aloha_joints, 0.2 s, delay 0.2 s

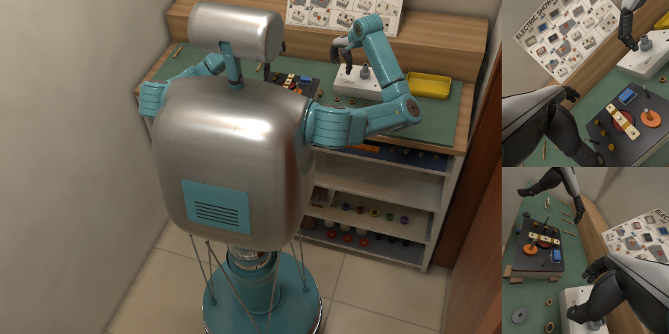R joints 65 33 -34 98 63 -87 -4, 570 -171 964, 0 0 -100, 71 71 0, 60, tips 15 9 124, 21 84 126, 4 84 125. L joints 65 13 -47 109 25 -109 50, 533 55 964, 0 0 -100, -100 8 0, 96, tips 15 31 111, 21 -124 112, 4 -124 113. Torso joints 251. Base. Camera -765 -413 1984, 60 29 -74, 32 -94 -10
[1.138, 0.219, -0.814, 1.904, 0.436, -1.908, 0.869, 1.00, 0.015, 0.031, 0.111, 0.021, -0.124, 0.112, 0.004, -0.124, 0.113, 1.129, 0.581, -0.601, 1.706, 1.098, -1.517, -0.062, 0.63, 0.015, 0.009, 0.124, 0.021, 0.084, 0.126, 0.004, 0.084, 0.125, 0.251, 0.000, 0.000, 0.000]

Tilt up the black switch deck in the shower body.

[1.236, 0.178, -1.030, 1.801, 0.479, -1.820, 1.083, 1.00, 0.015, 0.020, 0.117, 0.021, -0.114, 0.117, 0.004, -0.119, 0.115, 1.130, 0.580, -0.601, 1.706, 1.098, -1.517, -0.062, 0.63, 0.015, 0.009, 0.124, 0.021, 0.084, 0.126, 0.004, 0.084, 0.125, 0.251, 0.000, 0.000, 0.000]
